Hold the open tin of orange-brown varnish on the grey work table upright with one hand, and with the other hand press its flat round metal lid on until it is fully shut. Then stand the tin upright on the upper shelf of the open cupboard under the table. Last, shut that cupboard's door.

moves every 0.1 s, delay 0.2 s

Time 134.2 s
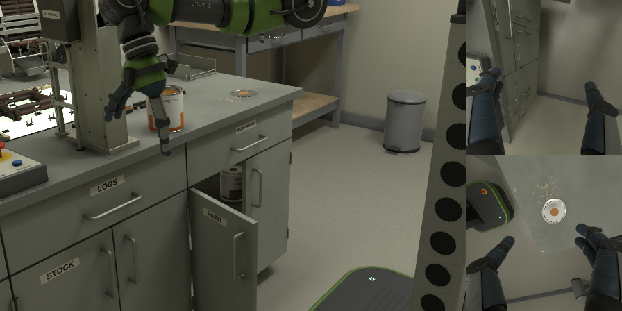C523 R514578701500600500443500582091t500446647i512555647m488555647e572489671 L454586485479596519574529439126t500575645i512426647m488426647e531530519

R498503504500530501500t500497499i500501499m500501499e510516503 L495509577522495514500
R499503504500530501500t500493499i500504499m500504499e515524500 L498506578524493513500
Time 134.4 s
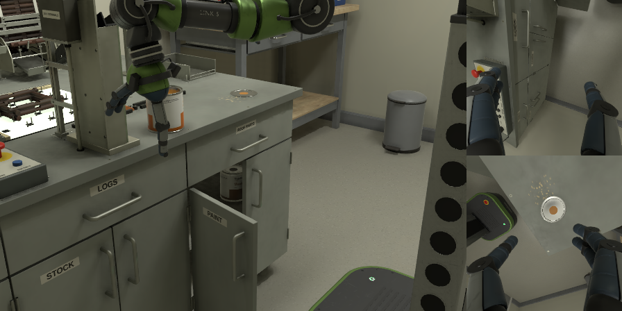C523 R514579702501600500458500591084t500450647i512551648m488551648e572489673 L452589498470591529572542445126t500575645i512426647m488426647e536534523

R500503504500530501500e517527498 L502503579525492512500
R500503504500529501500e517526497 L505500579526490510500
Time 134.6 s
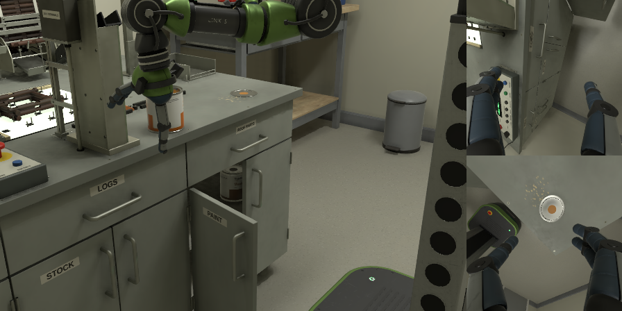C523 R513579703501600500474500597089t500447646i512553647m488553647e574491673 L451591511462584539570554453126t500575645i512426647m488426647e540536526

R500503504500529501500 L507498578527490508500
R499503504500530501500 L509495578529488505500
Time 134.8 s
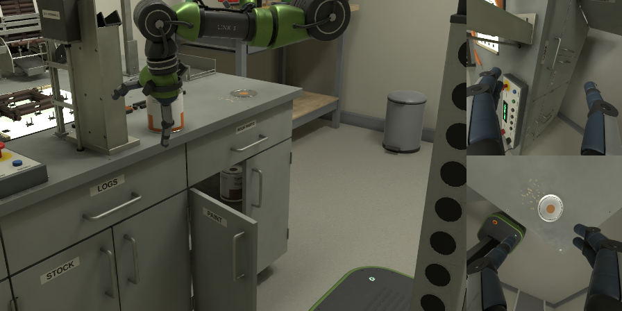C523 R512580704501600500492500600092t500445646i512554647m488554647e577496673 L451591525454575548568564465126t500575645i512426647m488426647e545538529

R499504504500530500500 L512493577531487503500
R499504504500530500500 L515491575533486500500
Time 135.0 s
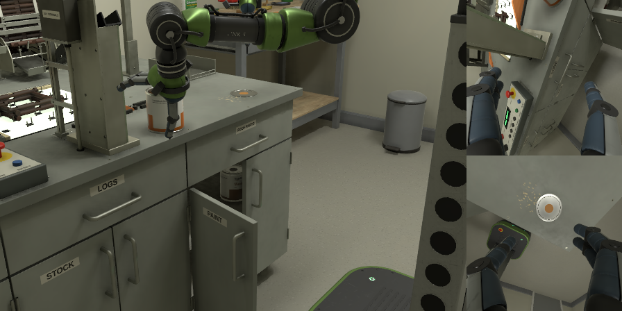C523 R512581705500600500509500600092t500445646i512554647m488554647e580500672 L451591538448565556567572479126t500575645i512426647m488426647e551540532

R499504504500530500500 L517489572534485498500
R499503504500530501500 L519488567534484495500
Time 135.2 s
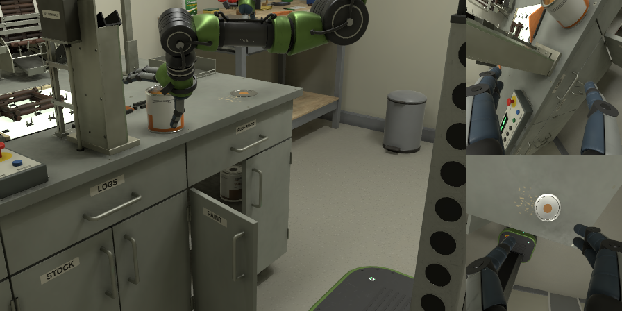C523 R512582705501600500526499596092t500445646i512554647m488554647e582504671 L453589551442554562566575497126t500575645i512426647m488426647e556541535

R498503504500529501500 L520489561534484492500
R498503504501529501500 L521489554533485489500
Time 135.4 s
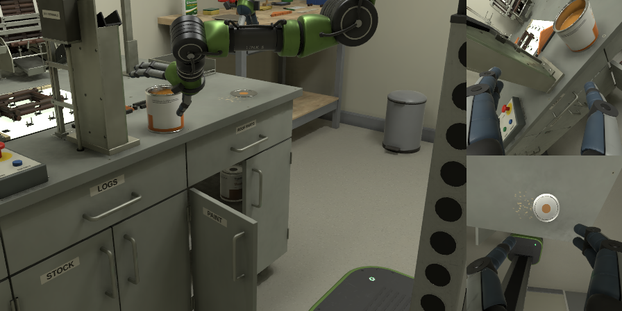C523 R511582706501600500543499590092t500445646i512554647m488554647e585507670 L455587564437542566567572517126t500575645i512426647m488426647e562542537

R498503504501529501500 L521491548533486487500
R498504504501530501500 L521492542532486485500
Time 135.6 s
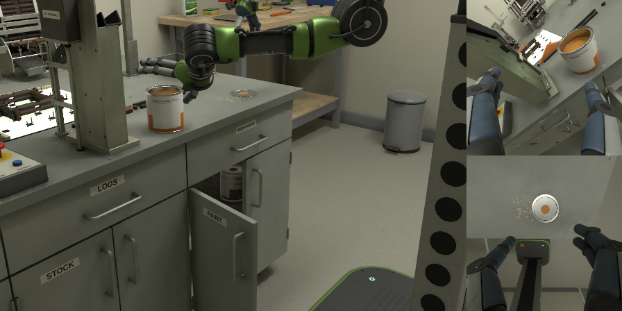C523 R511583707501600500558500582092t500445646i512554647m488554647e587511669 L458585574433532567568564537126t500575645i512426647m488426647e568543538

R498504504500529500500 L521494537531487483500
R498503504500527500500 L520495531529488482500
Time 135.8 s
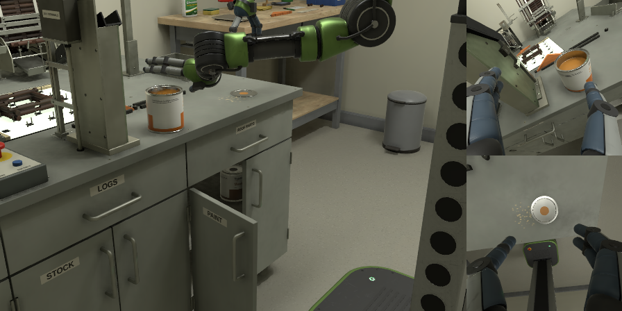C523 R510584708501600500571499570092t500445646i512554647m488554647e589513667 L462584582430525566568550553126t500575645i512426647m488426647e572543539

R499503503500523500500 L519497526527489483500
R499502502501519501500 L515497520522491485500
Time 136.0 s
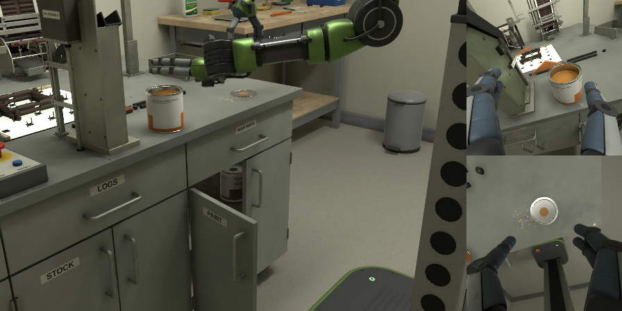C523 R510585708501600500582499557092t500445646i512554647m488554647e591516666 L465583589427521565568532566126t500575645i512426647m488426647e577543539

R500501501501514501500 L512498514517494489500
R500500501501509500500 L508498508511496493500
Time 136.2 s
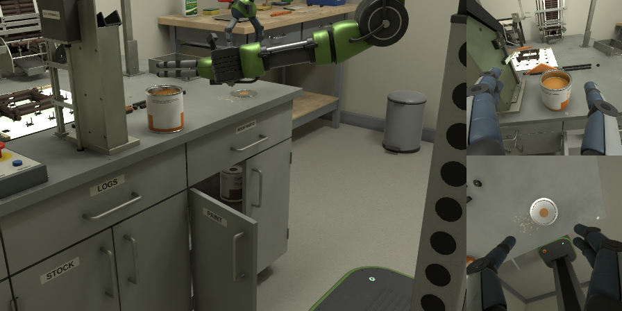C523 R509585709501600500589499546092t500445646i512554647m488554647e592517665 L468582593425519563565515574126t500575645i512426647m488426647e580543538

hold
R501500499500501500500
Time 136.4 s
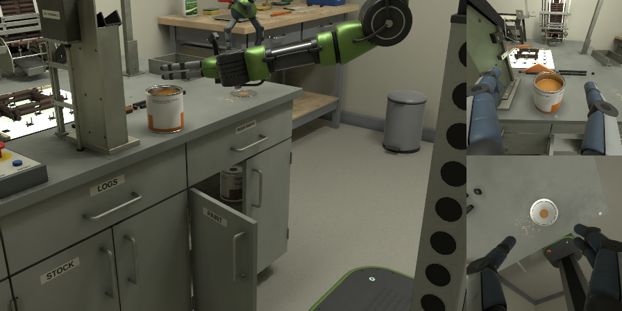C523 R509585709500600500592499538092t500445646i512554647m488554647e593519663 L469582595424518562563503577126t500575645i512426647m488426647e582543538

hold
hold
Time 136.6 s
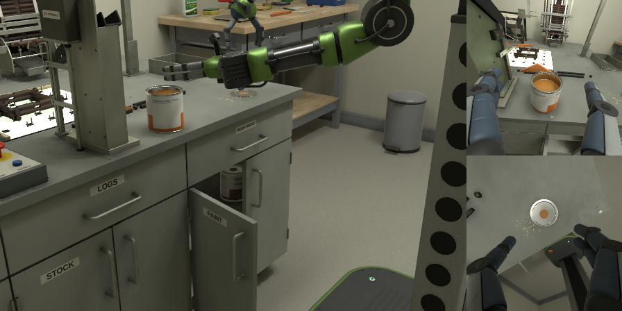C523 R509585710501600500593499536092t500445646i512554647m488554647e593519663 L470582596423518561562500578126t500575645i512426647m488426647e583543538

hold
R501499500
hold
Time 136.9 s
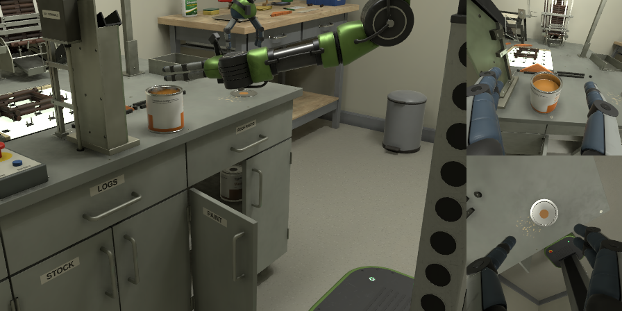C523 R509586709501600500593499536092t500445646i512554647m488554647e593519663 L470582596423517561562500578126t500575645i512426647m488426647e583543538

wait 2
R501500499
R501504499e499504501 L502503499e499505500
R501511499e499511501 L502510499e499512500
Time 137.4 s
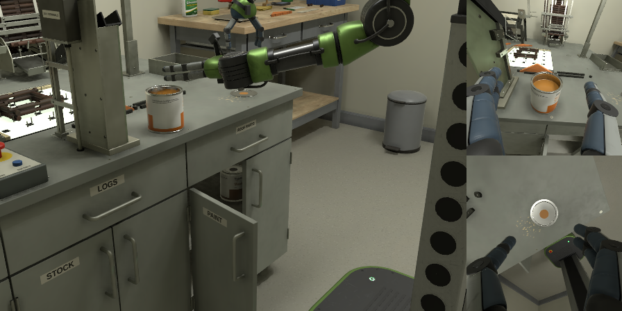C523 R509586710501600500593499536092t500445646i512554647m488554647e593519663 L470582596423517561562500578126t500575645i512426647m488426647e583543538

R501519499e499519501 L502519499e499520500
R501527499e499523501 L501527500e497525500
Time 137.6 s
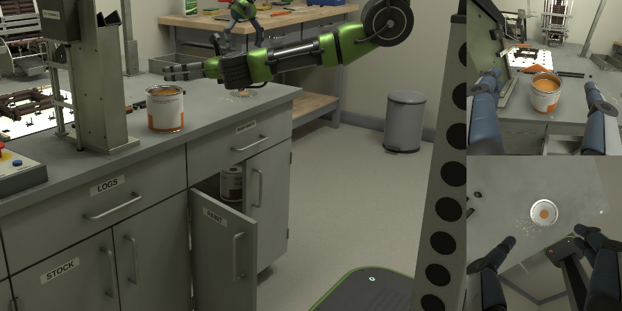C523 R509586710501600500593499536092t500445646i512554647m488554647e593519663 L470582596423517562562500578126t500575645i512426647m488426647e583543538

R501531500e498524501 L500532500e496527500
R501530500e498525501 L500530500e496527500
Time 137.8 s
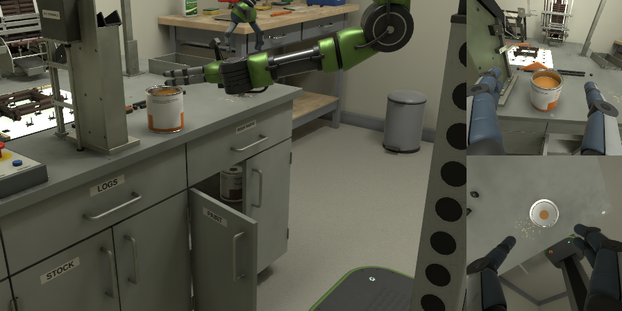C523 R509590709501600500593499536092t500445646i512554647m488554647e593522663 L470586596423517562562500578126t500575645i512426647m488426647e583546538

R501527500e499525501 L501527500e498527500
R501526499e499525501 L501526499e499527500
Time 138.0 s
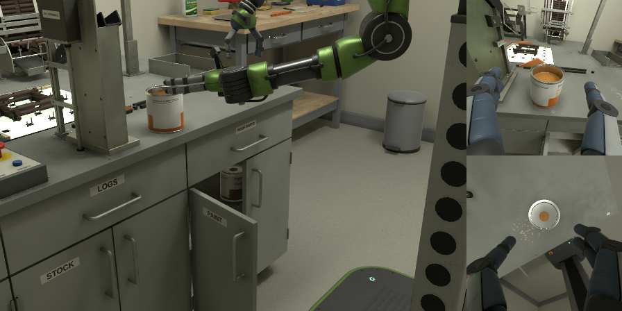C523 R509596709501600500593499536092t500445646i512554647m488554647e593526663 L470592596423517562562500578126t500575645i512426647m488426647e582550538

R501525499e499526501 L502525499e499527500
R501526499e499526501 L501527499e498527500
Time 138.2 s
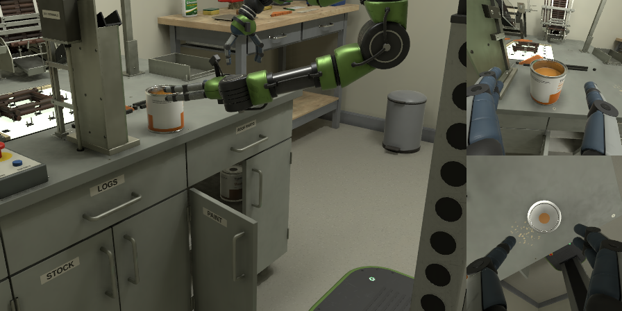C523 R509600710501600500593499536092t500445646i512554647m488554647e593531663 L470596596423517562562500578126t500575645i512426647m488426647e582555538

R501526500e499526501 L501526500e498527500
R501526500e499526501 L501526500e498527500
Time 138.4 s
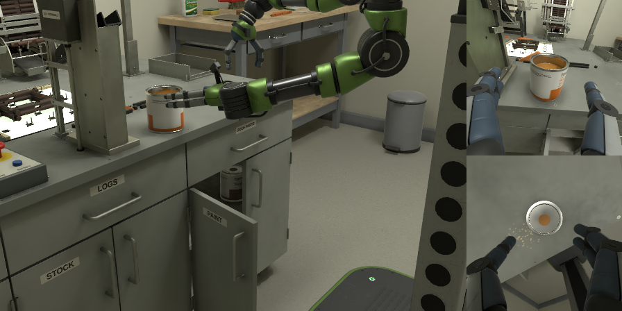C523 R509605709501600500593499536092t500445646i512554647m488554647e593535663 L470601596423517562562500578126t500575645i512426647m488426647e582559538

R501522500e499526501 L501522500e500527500
R501515499e500523500 L501516499e501523500
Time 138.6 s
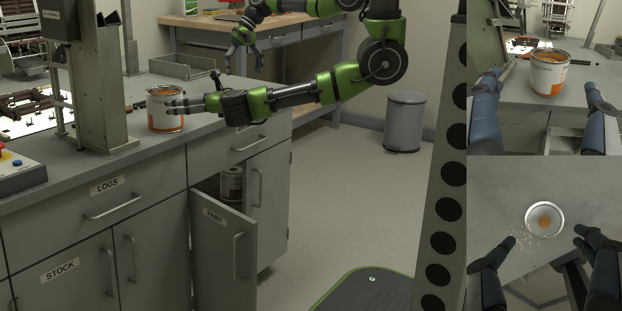C523 R509610709501600500593499536092t500445646i512554647m488554647e593540663 L470606596423517562562500578126t500575645i512426647m488426647e582564538

R501507499
hold
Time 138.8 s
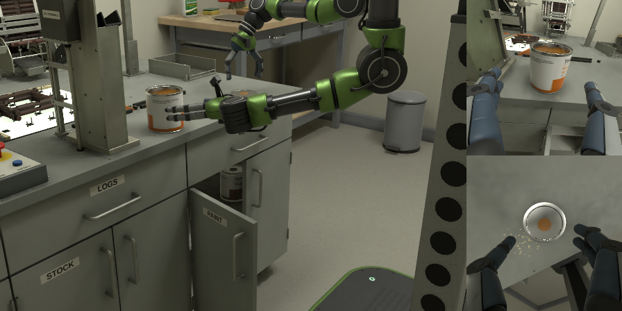C523 R509614710501600500593499536092t500445646i512554647m488554647e593544663 L470610596423517562562500578126t500575645i512426647m488426647e582568538

hold
hold
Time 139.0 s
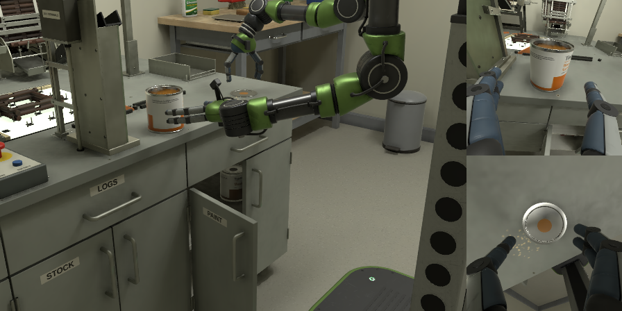C523 R509615709501600500593499536092t500445646i512554647m488554647e593548663 L470611596423517561562500578126t500575645i512426647m488426647e583572538

R501507500 L495501509
R502514500 L488503518
R502519500 L479505527500501501500
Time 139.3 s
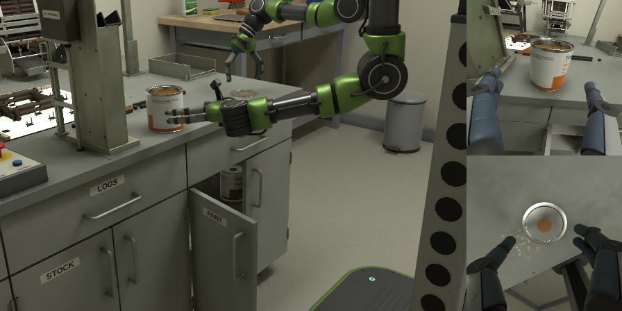C523 R509615709501600500593499536092t500445646i512554647m488554647e593548663 L470611596423517561562500578126t500575645i512426647m488426647e583572538

R502520500 L473507531
R501517500 L468507532
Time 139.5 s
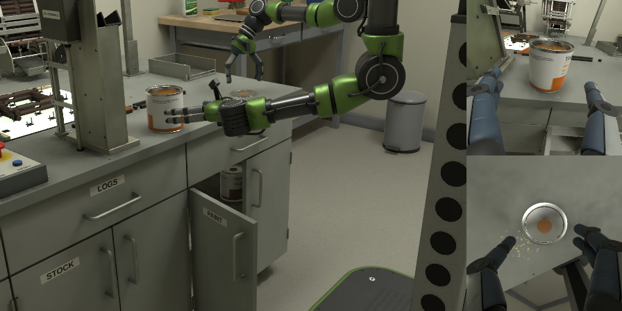C523 R509617709501600500593499536092t500445646i512554647m488554647e593548663 L469611598423517561562500578126t500575645i512426647m488426647e581572538

R501514500 L466507531
R502511499 L468506527
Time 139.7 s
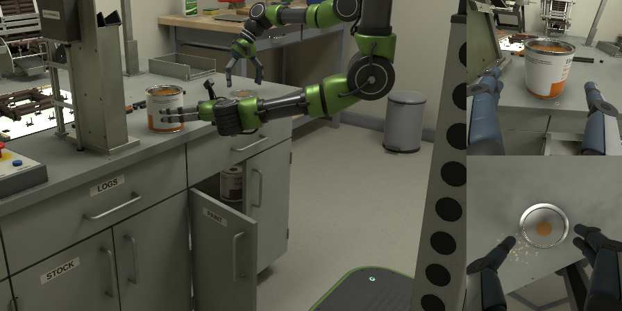C523 R509621710501600500593499536092t500445646i512554647m488554647e592547664 L463613605423517562563500578126t500575645i512426647m488426647e571572539

R502509499 L472506524
R502508499 L479504519
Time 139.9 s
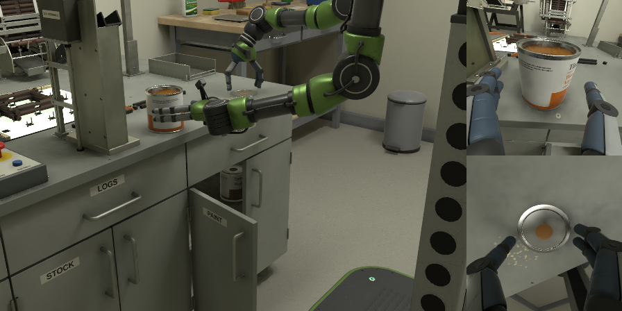C523 R509623710501600500593499536092t500445646i512554647m488554647e592547664 L458614609423516562563500578126t500575645i512426647m488426647e568572540

R501507499 L484503514
L491501508
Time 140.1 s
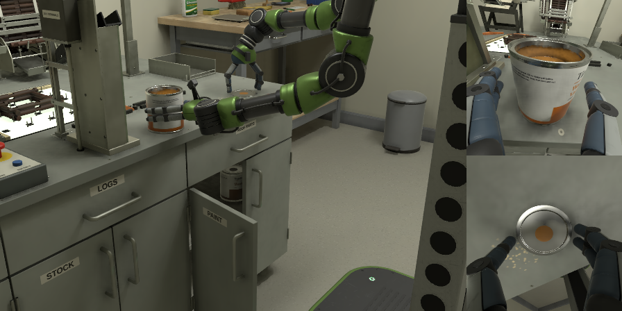C523 R509625710501600500593499536092t500445646i512554647m488554647e592546664 L453615613423516562563500578126t500575645i512426647m488426647e561571542

R501502499
hold
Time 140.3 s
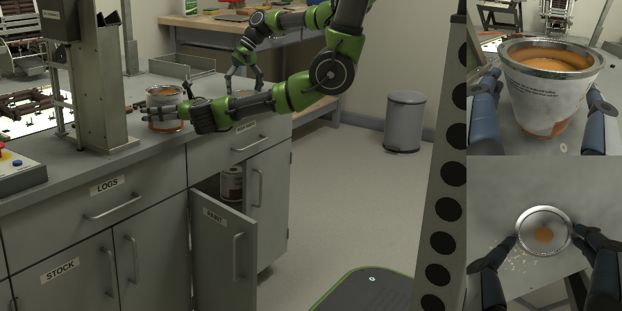C523 R509626710501600500593499536092t500445646i512554647m488554647e591546665 L450616616423517562563500578126t500575645i512426647m488426647e557571544

hold
Rt500506500i500495500m500495500 Lt500496500i500504500m500504500
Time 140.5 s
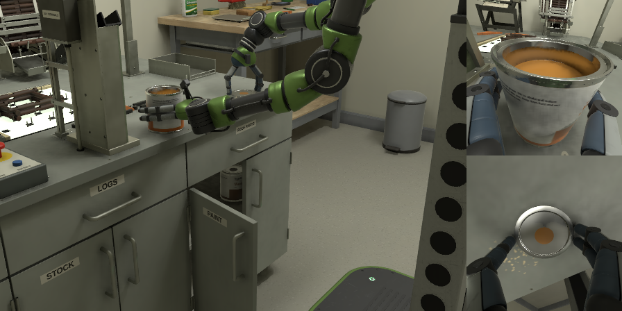C523 R509627710501600500593499536093t500444646i512554647m488554647e591546665 L449616617423517562563500578126t500575645i512426647m488426647e555570544

Lt500488500i500512500m500512500
Rt500506500 Lt500488500i500512500m500512500
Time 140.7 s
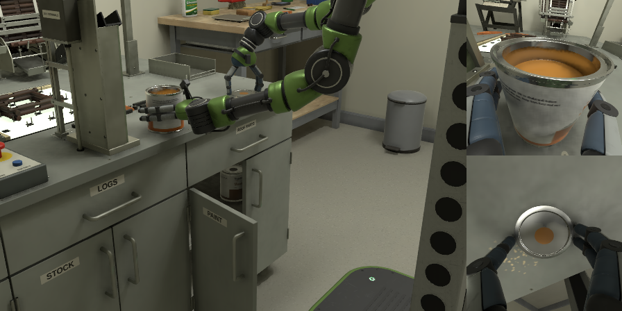C523 R509627710500600500593499536093t500444646i512554647m488554647e591546665 L449616617423517562563500578126t500575645i512426647m488426647e555570545

Rt500508501i500493501m500493501 Lt500489500i500511500m500511500
Rt500509501i500492501m500492501 Lt500503500i500511500m500511500
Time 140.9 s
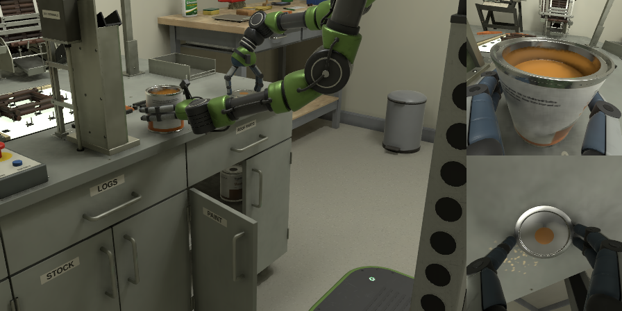C523 R509627710500600500593499536090t500446645i512553646m488553646e591546665 L448616617423517562563500578117t500568646i512434647m488434647e555570545

Rt500510500i500492500m500492500 Li500511500m500511500
R502502499t500509500i500492500m500491500 Lt500491502i500504501m500504501
